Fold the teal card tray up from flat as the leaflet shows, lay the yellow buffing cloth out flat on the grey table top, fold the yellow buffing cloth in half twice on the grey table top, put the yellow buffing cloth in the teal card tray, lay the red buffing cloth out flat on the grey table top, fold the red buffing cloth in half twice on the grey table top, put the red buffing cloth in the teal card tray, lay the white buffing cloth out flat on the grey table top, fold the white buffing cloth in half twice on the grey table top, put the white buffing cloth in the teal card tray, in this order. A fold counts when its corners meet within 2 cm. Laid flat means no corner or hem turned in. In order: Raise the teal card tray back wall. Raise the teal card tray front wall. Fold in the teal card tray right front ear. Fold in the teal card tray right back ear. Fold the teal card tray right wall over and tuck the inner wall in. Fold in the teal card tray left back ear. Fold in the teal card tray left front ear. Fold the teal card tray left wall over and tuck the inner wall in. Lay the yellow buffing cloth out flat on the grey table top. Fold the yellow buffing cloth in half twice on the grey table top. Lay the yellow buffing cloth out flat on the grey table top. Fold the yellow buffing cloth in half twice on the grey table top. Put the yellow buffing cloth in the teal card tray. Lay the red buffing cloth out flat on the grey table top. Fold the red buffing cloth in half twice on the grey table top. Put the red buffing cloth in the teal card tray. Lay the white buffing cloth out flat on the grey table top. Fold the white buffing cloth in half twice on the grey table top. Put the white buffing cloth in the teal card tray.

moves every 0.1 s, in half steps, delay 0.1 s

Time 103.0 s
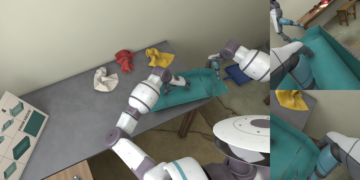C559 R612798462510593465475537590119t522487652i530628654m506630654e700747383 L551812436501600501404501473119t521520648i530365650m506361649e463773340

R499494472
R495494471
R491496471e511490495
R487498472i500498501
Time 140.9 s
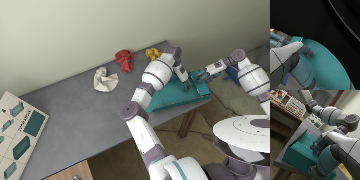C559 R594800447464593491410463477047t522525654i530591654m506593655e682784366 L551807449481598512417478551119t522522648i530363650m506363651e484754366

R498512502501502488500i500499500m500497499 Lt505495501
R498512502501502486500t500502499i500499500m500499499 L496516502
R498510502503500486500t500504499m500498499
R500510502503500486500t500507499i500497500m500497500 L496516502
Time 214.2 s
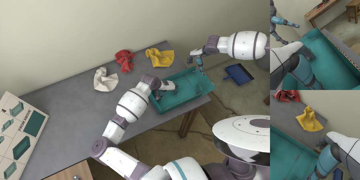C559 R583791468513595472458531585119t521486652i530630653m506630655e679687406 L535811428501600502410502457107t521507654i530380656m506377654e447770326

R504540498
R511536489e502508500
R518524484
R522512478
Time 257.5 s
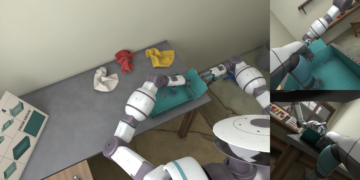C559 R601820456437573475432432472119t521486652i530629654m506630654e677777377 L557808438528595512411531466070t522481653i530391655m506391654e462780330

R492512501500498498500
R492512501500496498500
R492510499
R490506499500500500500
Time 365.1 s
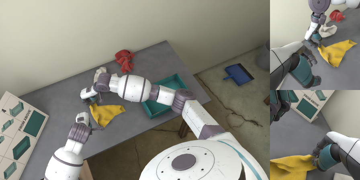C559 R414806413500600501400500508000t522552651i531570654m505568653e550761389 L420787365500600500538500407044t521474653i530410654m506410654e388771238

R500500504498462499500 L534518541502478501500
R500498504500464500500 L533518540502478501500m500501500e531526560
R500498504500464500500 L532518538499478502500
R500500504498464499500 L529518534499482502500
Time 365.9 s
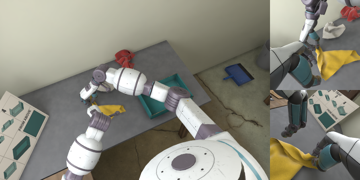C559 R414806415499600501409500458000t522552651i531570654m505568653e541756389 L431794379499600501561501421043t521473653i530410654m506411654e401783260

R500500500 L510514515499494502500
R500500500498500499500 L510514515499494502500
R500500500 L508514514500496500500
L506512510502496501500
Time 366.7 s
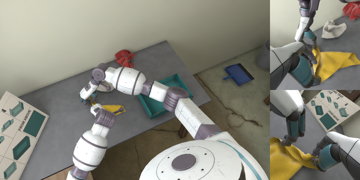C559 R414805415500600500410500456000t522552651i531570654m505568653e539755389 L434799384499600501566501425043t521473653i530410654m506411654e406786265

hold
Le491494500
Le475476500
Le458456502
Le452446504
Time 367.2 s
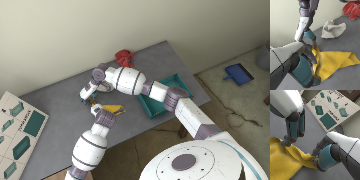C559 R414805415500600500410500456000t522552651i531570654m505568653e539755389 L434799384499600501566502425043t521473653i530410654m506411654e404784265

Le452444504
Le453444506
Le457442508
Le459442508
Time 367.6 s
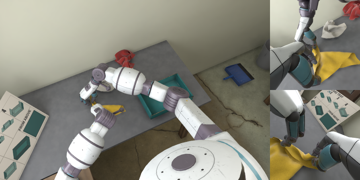C559 R414806415500600500410500456000t522552651i531570654m505568653e539755389 L434799383498600501566502425043t521473653i530410654m506411654e392769267

Le469450506
hold
hold
hold
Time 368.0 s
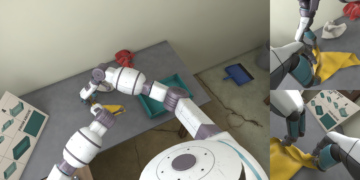C559 R414805415500600500410500456000t522552651i531570654m505568653e539755389 L434799384499600501566502425043t521473653i530410654m506411654e388763268

hold
hold
L499502502500506500500
L501504503500514500500
L502508505500524500500
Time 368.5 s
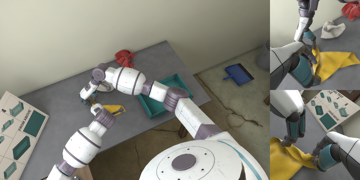C559 R414805415500600500410500456000t522552651i531570654m505568653e539755389 L434799384499600501563502423043t521473653i530410654m506411654e388763267

L502510508502530501500
L502510508503532499500e482484479
L501510507501534498500
L500510509501534498500
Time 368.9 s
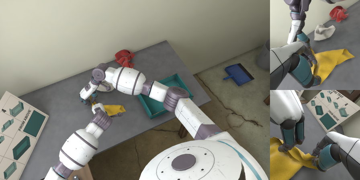C559 R414805415500600500410500456000t522552651i531570654m505568653e539755389 L435801385499600502546502411043t521473653i530410654m506411654e385761264

L501510510503534499500
L502510508503532499500
L502510508501530498500
L502514505501520498500
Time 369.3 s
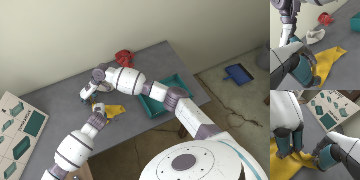C559 R414805415500600500410500456000t522552651i531570654m505568653e539755389 L435804387499600502523503403043t521473653i530410654m506411654e383758261

L501518503501510498500
L500522500
L500522500e502502496
L500518500
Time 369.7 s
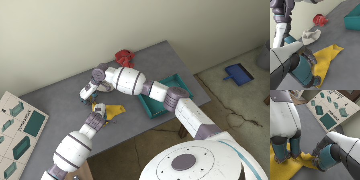C559 R414805415500600500410500456000t522552651i531570654m505568653e539755389 L435808388500600502516502401043t521473653i530410654m506411654e382758260

L500512500
hold
hold
hold
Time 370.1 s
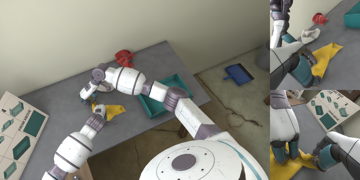C559 R414805415500600500410500456000t522552651i531570654m505568653e539755389 L435810388500600503516503401042t521473653i530410654m506411654e383758259

hold
L500502500
L500506500
L500506500
L500506500
L500504500
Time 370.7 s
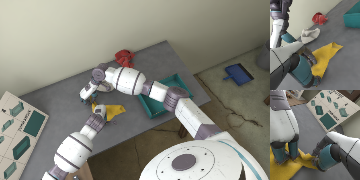C559 R414805415500600500410500456000t522552651i531570654m505568653e539755389 L435811388500600503516503401042t521473653i530410654m506411654e383759259

L500506500
hold
Lt500498500i500502500m500502500
Lt501496500
Lt501491498i500505499m500503499
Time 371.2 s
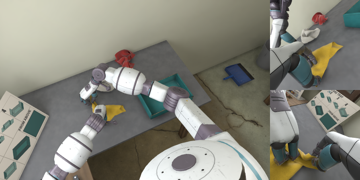C559 R414805415500600500410500456000t522552651i531570654m505568653e539755389 L435811388500600502516502401040t521472653i530412654m506412654e383759259

L500506500t501488498i500507499m500504499
Lt501488498i500508499m500504499
Li500506499m500504500
Lm500503500
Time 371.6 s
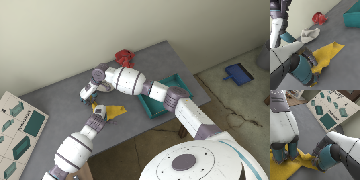C559 R414805415500600500410500456000t522552651i531570654m505568653e539755389 L435811388500600503516503401022t522460651i530419653m506416653e383759259

Lt499501500i500501500
L500504500t499503501i500499501
Lt499504502m500500501
Lt499504502i500498501
hold
Lt499505501
Lt500506501i500498500m500499500
Lt499507501i500497500m500498500
Lt499507501i500497501
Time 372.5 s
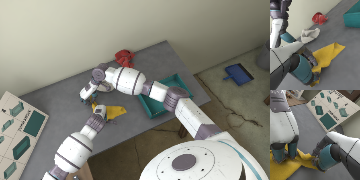C559 R414805415500600500410500456000t522552651i531570654m505568653e539755389 L435811388500600503516503401021t522461652i530419654m506418654e383759259

Lt499506501i500500501m500501500
Lt500501500i500499500m500500501
L498504499t500496500i500502500m500501500
hold
Lt501492499i500504499m500502499
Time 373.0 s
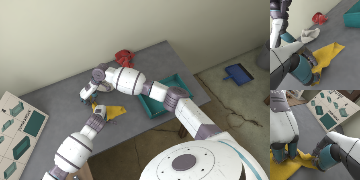C559 R414805415500600500410500456000t522552651i531570654m505568653e539755389 L435811388500600503516503401022t522461652i530419654m506418654e383759259

L500506500t501490498i500506498m500504499
Lt501489497i500508498m500505499
Lm500504499
L500502500m500503500
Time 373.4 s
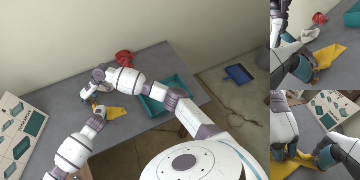C559 R414805415500600500410500456000t522552651i531570654m505568653e539755389 L435812388500600503516503401006t523451650i530425653m506422653e383759259

Lt499500500i500501500
Lt499502502i500499501
Lt499504502i500498501m500500501
Lt500504502i500498501
Lt500504501i500498501
L500504500t500504501i500498501
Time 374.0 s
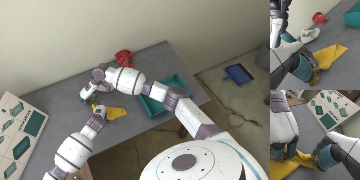C559 R414805415500600500410500456000t522552651i531570654m505568653e539755389 L435811388500600503516503401007t522452651i530426653m506424654e383759259

Li500498501
Lt500504501
hold
Lt500504502
Li500499501m500501501
L500504500t500502501m500500501
Lt500498499i500502499m500502499
Lt500495499i500504499m500502499
Lt500494498i500504499m500503499
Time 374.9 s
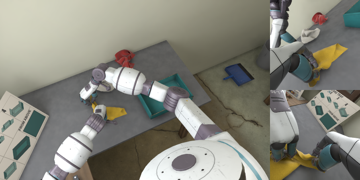C559 R414805415500600500410500456000t522552651i531570654m505568653e539755389 L435811388500600503516503401008t522454652i530426654m506425654e383759259

L500502500t501491497i500506498m500503499
Lt501489496i500507498m500504499
L500502500t502488496i500508498m500504499
L500504500i500508497
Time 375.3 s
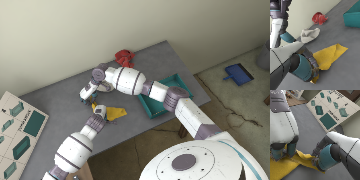C559 R414805415500600500410500456000t522552651i531570654m505568653e539755389 L435811388500600503516503401000t522448651i530429653m506429653e383759259

Lm500503499
Lt501490496i499508497
L500502500t501491497i499507498m500502500
Lt502487495i499510497m500503499
L500504500t502483493i500513495m500504498
Lt503482493i500514495m501505498
hold
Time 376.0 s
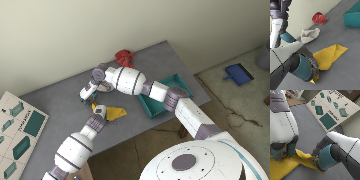C559 R414805415500600500410500456000t522552651i531570654m505568653e539755389 L436811388500600503516503401000t522448651i530430653m506431653e383759259

hold
L500504500t502481493
hold
Lt502481492
Li499515494m500505498
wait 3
L498498499
L498494499
L499486502
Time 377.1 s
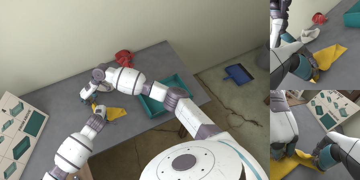C559 R414805415500600500410500456000t522552651i531570654m505568653e539755389 L435811388500600503516503401000t522447651i529429654m506432653e383759259

L500478500500498500500
L500474500
L498474499500500500500
L495470502500504500500
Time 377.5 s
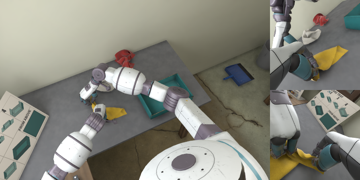C559 R414805415500600500410500456000t522552651i531570654m505568653e539755389 L435807387500600503517503401000t522447651i529429654m506432653e383758259

L491464500498508499500
L489462499498512499500
L489464499496512500500
L493470501497508501500
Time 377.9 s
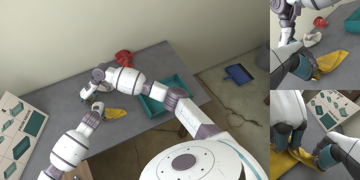C559 R414805415500600500410500456000t522552651i531570654m505568653e539755389 L434800387500600502512502401000t522447651i529429654m506432653e380754259

L495476502498506499500e489478503
L496488500
hold
hold
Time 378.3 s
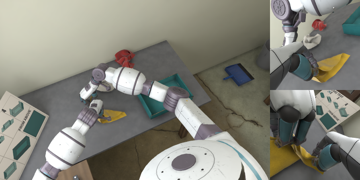C559 R414805415500600500410500456000t522552651i531570654m505568653e539755389 L432795387500600501507501400000t522447651i529429654m506432653e378750260

hold
hold
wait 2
R503484499 L497492496500506500500
R507466499 L492482493500512500500
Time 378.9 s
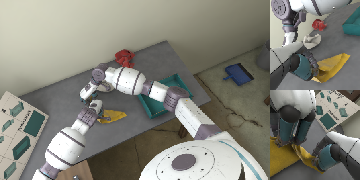C559 R414805415500600500410500456000t522552651i531570654m505568653e539755389 L432795387500600501507501400000t522447651i529429654m506432653e378750260

R512442499 L486468488500518500500
R513432498t502518493 L484460484499522502500
R515426497500504500500 L479454484499526502500
R521432495501508498500 L475452487498528499500
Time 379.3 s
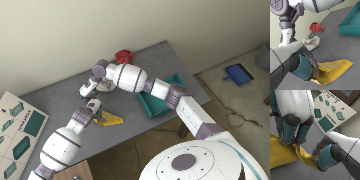C559 R416795414500600500410500456000t522552651i531570654m505568653e542752392 L430790385500600501495501400000t522447651i529429654m506432653e376745257

R524436493498512499500e535478519 L474450488498530499500
R525436491498516499500 L474448486498532499500
R525438491500518500500 L475446484499534497500
R525442488500518500500 L475448484499534497500
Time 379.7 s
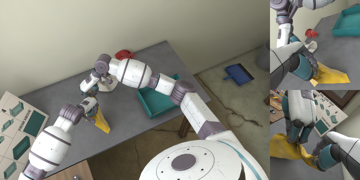C559 R421779413500600501406500465000t522552651i531570654m505568653e551747396 L424778382499600500470500405000t521447651i529429654m506432653e372736252

R526442487498518499500 L474446486498534499500
R526442485498518499500 L474446488498534499500
R528448479500514500500 L477448492500534500500e493472508
R529452472500512500500 L481452494500534500500
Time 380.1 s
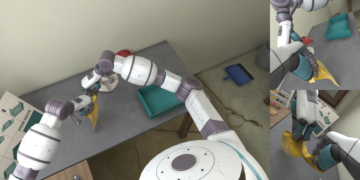C559 R426768410500600500403500476000t522552651i531570654m505568653e556745398 L420768379500600500450500413000t521447651i529429654m506432653e370732252

R527454467498512499500 L483454493498534499500
R527454467498512499500 L483454493498534499500
R527454467500512500500e527482510 L482454495498534499500
R529454468500512500500 L482452495497534501500
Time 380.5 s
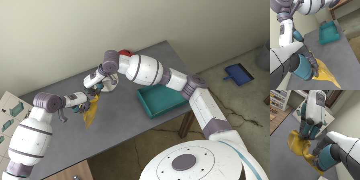C559 R432758404500600501401500485000t522552651i531570654m505568653e562743400 L416758377500600501430501428000t521447651i529429654m506432653e370728254

R528454465498512499500 L484454496497534501500
R527458467498512499500 L484456496497532501500
R521466473500510500500 L488466498498526499500
R518476480500506500500 L492474498498520499500
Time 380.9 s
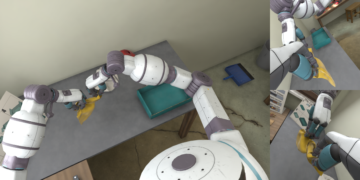C559 R438749397500600501400500495000t522552651i531570654m505568653e567740402 L412748376500600501415500448000t521447651i529429654m506432653e370725260

R510486490 L494488499
L497496501499504502500
hold
hold
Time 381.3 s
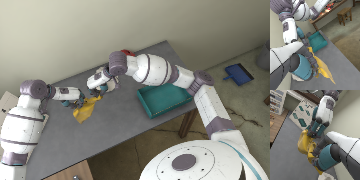C559 R440745394500600501400500498000t522552651i531570654m505568653e568739402 L411745376500600501410501456000t521447651i529429654m506431653e371724263

hold
hold
hold
hold
